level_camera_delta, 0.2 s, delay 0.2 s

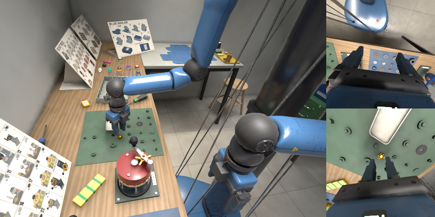R -146 590 580, -1 100 0, 59 0 81, 30. L 202 453 244, 0 100 0, 21 0 -98, 94. Base. Camera 645, 6 61 79, 100 -9 0

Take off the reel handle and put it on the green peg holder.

R511452462500575499496 L500500500 B500500500
